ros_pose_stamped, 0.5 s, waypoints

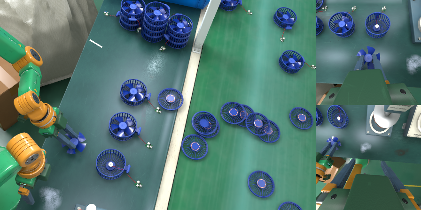R 378 -150 211, 0 0 -100, 0 -100 0, 80. L 396 50 54, 51 4 -86, 11 -99 2, 25. Camera 597 -404 1198, 2 50 -87, 96 22 15
right_pose: {position: {x: 0.3777, y: -0.1501, z: 0.2112}, orientation: {x: 1.000, y: 0.000, z: -0.001, w: 0.000}}
right_gripper: {position: 0.0800}
left_pose: {position: {x: 0.3959, y: 0.0498, z: 0.0536}, orientation: {x: -0.963, y: -0.058, z: -0.263, w: 0.003}}
left_gripper: {position: 0.0249}

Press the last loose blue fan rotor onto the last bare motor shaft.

right_pose: {position: {x: 0.3777, y: -0.1503, z: 0.2112}, orientation: {x: 1.000, y: 0.000, z: -0.001, w: 0.000}}
left_pose: {position: {x: 0.4808, y: 0.0299, z: 0.0942}, orientation: {x: -0.963, y: 0.027, z: -0.267, w: -0.019}}
left_gripper: {position: 0.0000}
